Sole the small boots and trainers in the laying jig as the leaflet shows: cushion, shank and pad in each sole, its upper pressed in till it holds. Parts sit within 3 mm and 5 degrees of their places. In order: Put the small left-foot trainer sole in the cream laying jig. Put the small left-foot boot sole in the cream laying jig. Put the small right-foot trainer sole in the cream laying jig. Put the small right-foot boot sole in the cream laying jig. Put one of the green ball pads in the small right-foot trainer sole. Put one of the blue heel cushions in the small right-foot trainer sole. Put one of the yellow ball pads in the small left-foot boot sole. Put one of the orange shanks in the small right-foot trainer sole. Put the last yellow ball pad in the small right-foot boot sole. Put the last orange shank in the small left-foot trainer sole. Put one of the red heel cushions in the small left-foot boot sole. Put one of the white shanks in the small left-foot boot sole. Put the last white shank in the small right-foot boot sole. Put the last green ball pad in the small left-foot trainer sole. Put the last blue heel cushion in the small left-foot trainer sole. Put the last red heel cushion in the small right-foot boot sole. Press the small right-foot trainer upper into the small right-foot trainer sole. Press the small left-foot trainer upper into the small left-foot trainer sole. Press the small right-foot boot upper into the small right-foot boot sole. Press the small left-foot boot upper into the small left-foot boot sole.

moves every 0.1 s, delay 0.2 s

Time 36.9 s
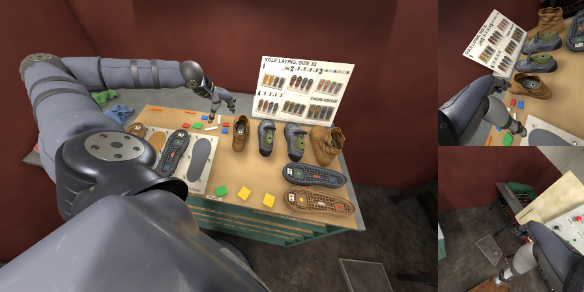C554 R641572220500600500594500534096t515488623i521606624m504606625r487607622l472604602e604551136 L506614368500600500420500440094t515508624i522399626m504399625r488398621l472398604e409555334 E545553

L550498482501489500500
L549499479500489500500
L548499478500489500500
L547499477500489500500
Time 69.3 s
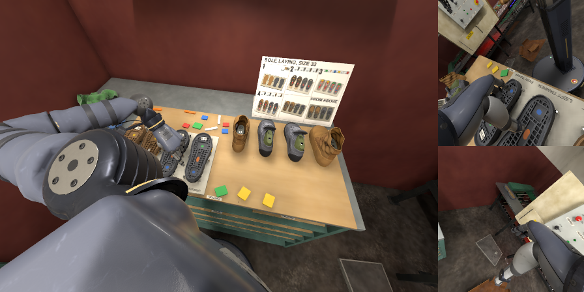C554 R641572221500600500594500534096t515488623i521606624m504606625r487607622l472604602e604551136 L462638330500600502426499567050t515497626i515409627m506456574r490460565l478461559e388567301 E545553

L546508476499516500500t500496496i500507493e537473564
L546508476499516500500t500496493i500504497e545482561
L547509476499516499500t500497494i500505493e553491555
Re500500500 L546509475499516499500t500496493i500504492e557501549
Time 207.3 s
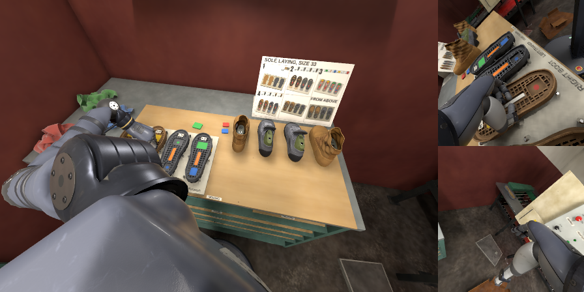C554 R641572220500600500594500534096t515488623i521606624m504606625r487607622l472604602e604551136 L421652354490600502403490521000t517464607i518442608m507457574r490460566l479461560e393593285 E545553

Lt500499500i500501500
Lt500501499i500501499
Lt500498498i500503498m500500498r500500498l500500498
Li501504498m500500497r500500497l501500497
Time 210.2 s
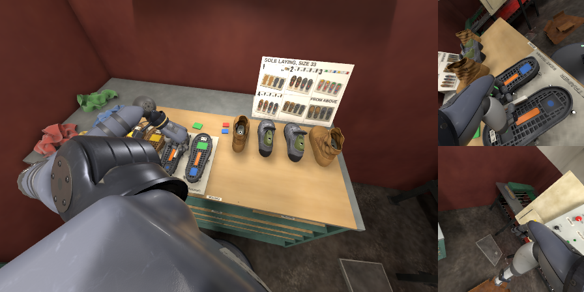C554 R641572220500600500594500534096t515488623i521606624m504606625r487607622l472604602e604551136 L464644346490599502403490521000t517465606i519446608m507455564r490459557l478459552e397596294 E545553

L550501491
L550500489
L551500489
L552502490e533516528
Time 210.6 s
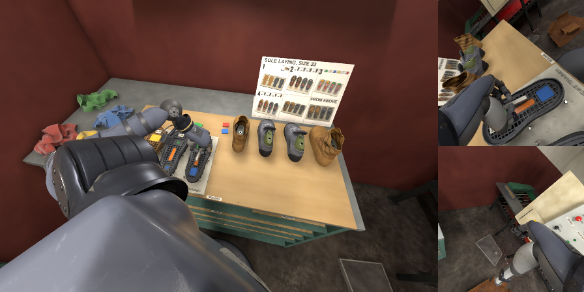C554 R641572220500600500594500534096t515488623i521606624m504606625r487607622l472604602e604551136 L483644342490599502403490521000t517465606i519446608m507455564r490459557l478459552e402597304 E545553

L546510493e534523518
L534523496
L520529498
L508525500
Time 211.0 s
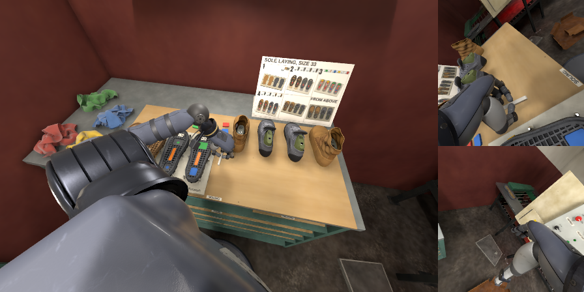C554 R641572220500600500594500534096t515488623i521606624m504606625r487607622l472604602e604551136 L505645338490599502403490521000t517465606i519446608m507455564r490459557l478459552e415603316 E545553

L501519500
L499515499
L499510500
L499505500
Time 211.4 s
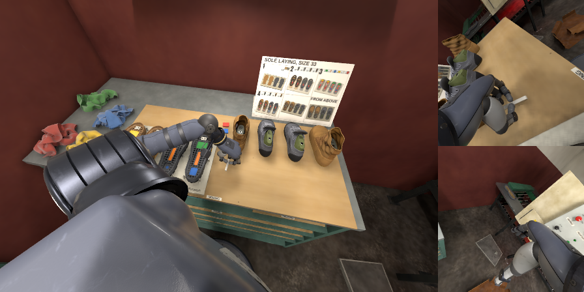C554 R641572221500600500594500534096t515488623i521606624m504606625r487607622l472604602e604551136 L511657337490600502403490521000t517465606i519446608m507455564r490459557l478459552e420610314 E545553

hold
L500500500
hold
hold
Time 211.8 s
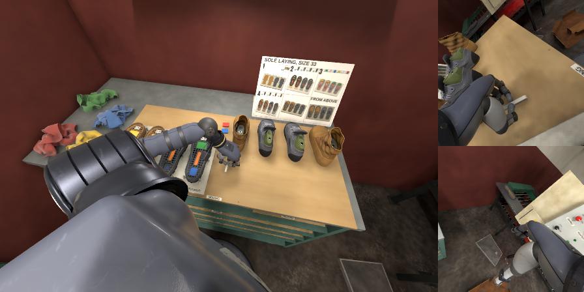C554 R641572220500600500594500534096t515488623i521606624m504606625r487607622l472604602e604551136 L510659337490600502403490521000t517465606i519446608m507455564r490459557l478459552e420610313 E545553

L500502500
Lt500498499i500502499
Lt500501500i500499500
Lt500502500i500498500
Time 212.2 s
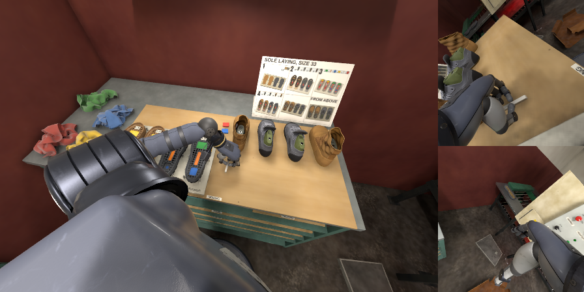C554 R641572220500600500594500534096t515488623i521606624m504606625r487607622l472604602e604551136 L511659337490600502403490521000t517464606i519446608m507455564r490459557l478459552e420610313 E545553

Lt500503501i500497500
Lt500507501i499490500m500501503r500500502l500500502
Lt500509501i499488500m500501506r500500504l500501504
Lt500506501i499491500m500500506r500501503l500501503
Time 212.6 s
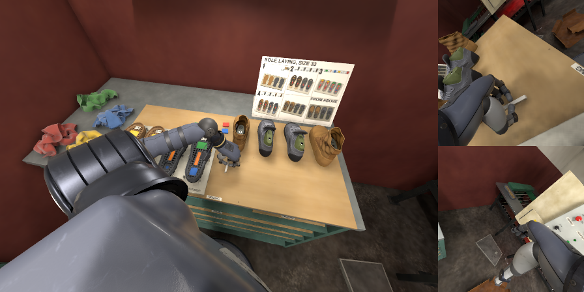C554 R641572220500600500594500534096t515488623i521606624m504606625r487607622l472604602e604551136 L511660337490600502403490521002t517467607i519443608m507455564r490459558l478459552e420610313 E545553

Lt500502499i499496500m500500506r500500502l501502503
Lr500500502l501501503
Ll501501503
L502501500m499500501r500500502
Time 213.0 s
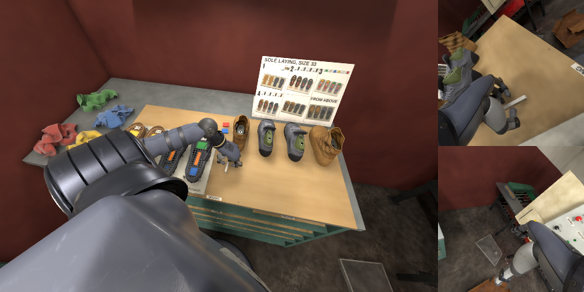C554 R641572220500600500594500534096t515488623i521606624m504606625r487607622l472604602e604551136 L510660337490600502403490521014t517474607i518433608m507456571r490459561l478460556e420610313 E545553

L505502499r500500502l500500502
L507501498m500500501r500500502
L507498498r500500502
L506496499
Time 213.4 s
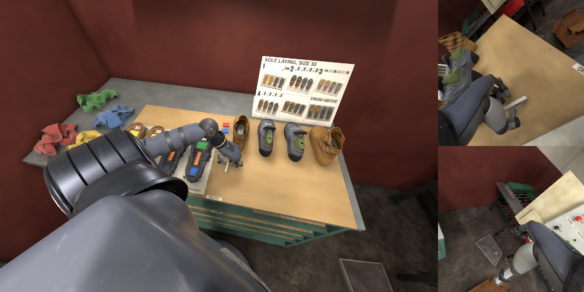C554 R641572220500600500594500534096t515488623i521606624m504606625r487607622l472604602e604551136 L512660337490600502403490521014t517474606i517433608m506456574r490459564l479461559e422611313 E545553

L505494499
L502490499
L499486500
L498488501
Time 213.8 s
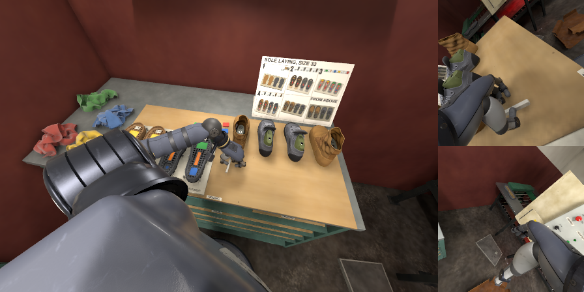C554 R641572220500600500594500534096t515488623i521606624m504606625r487607622l472604602e604551136 L514658336490600502403490521014t517474606i517432608m506457574r490459566l478461560e423611314 E545553

hold
L499499500
hold
hold
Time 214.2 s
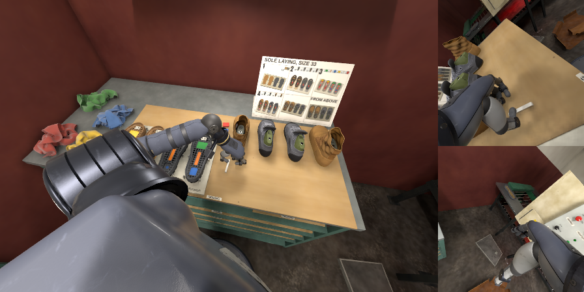C554 R641572220500600500594500534096t515488623i521606624m504606625r487607622l472604602e604551136 L514654336491600502403490521014t517474606i517432608m506456574r490459566l478461560e422610315 E545553

L497494501500500501500t500504500i500497500
L492488502501500503500i499496500
L481487503501500506500t498511502i498488502
L472491503502500509500t499504501i499496500e486484504
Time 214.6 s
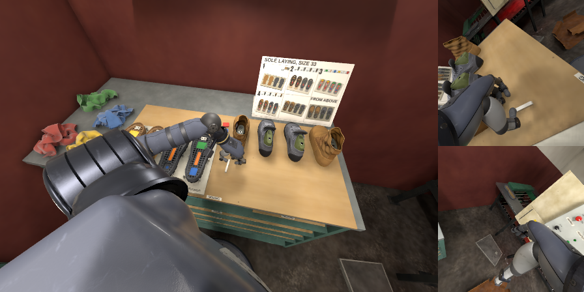C554 R641572220500600500594500534096t515488623i521606624m504606625r487607622l472604602e604551136 L513652337489599502403489521017t517476606i517431608m506456574r490459566l478461560e422609316 E545553

L471494504502500509500t498509504i499491504e486485502
L476497503501500507500i499495503
L486502501501500505500t499509510i499488514
L495506500t500514514i500488514
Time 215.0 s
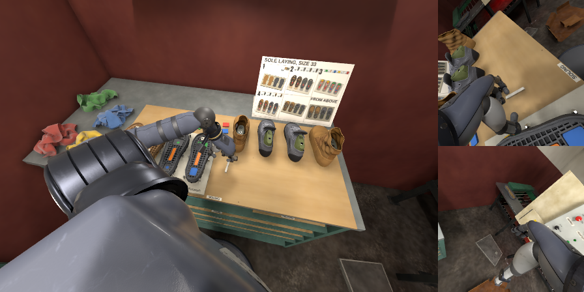C554 R641572220500600500594500534096t515488623i521606624m504606625r487607622l472604602e604551136 L501649338478597505405477520031t516485609i515421611m506456574r490459566l478461560e416603317 E545553

L499508500t499513511
L500507500t501509505i500494502
L499509500t500508501i500497500
R498499503 L499508500t501509500
